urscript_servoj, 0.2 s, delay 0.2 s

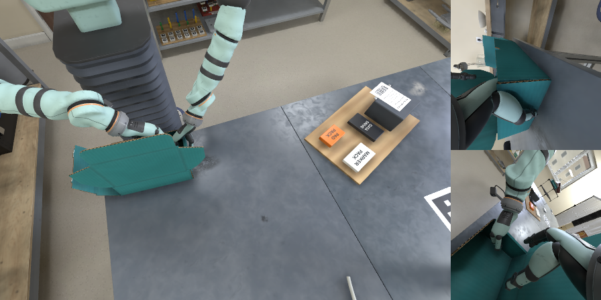R joints 59 20 -65 78 75 -50 -4, 485 77 896, 17 5 -98, 22 97 9, 76, tips 11 -4 105, 20 82 106, 2 87 106. L joints 68 45 -118 86 114 22 -89, 477 154 778, 59 2 -81, -4 100 0, 6, tips 14 -28 104, 16 -45 106, 3 -49 103. Torso joints 327. Base. Camera 868 176 1483, -46 14 -88, 31 95 -2
servoj([1.0230, 0.3573, -1.1348, 1.3568, 1.3042, -0.8767, -0.0735]) # right
rq_move(15) # right
set_thumb([0.011, -0.004, 0.105]) # right
set_index([0.020, 0.082, 0.106]) # right
set_middle([0.002, 0.087, 0.106]) # right
servoj([1.1794, 0.7793, -2.0576, 1.4943, 1.9919, 0.3873, -1.5531]) # left
rq_move(236) # left
set_thumb([0.014, -0.028, 0.104]) # left
set_index([0.016, -0.045, 0.106]) # left
set_middle([0.003, -0.049, 0.103]) # left
set_torso([0.327])
set_base([0.000, 0.000, 0.0000])

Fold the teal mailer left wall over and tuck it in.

servoj([0.9105, 0.6074, -1.0752, 1.6203, 1.3598, -0.7813, -0.1771]) # right
rq_move(0) # right
set_thumb([0.013, -0.011, 0.104]) # right
set_index([0.018, 0.089, 0.105]) # right
set_middle([0.004, 0.089, 0.106]) # right
servoj([1.1418, 0.7719, -2.0327, 1.4650, 1.9338, 0.4122, -1.5524]) # left
rq_move(255) # left
set_thumb([0.014, -0.046, 0.097]) # left
set_index([0.016, -0.031, 0.099]) # left
set_base([0.000, 0.000, -0.0002])
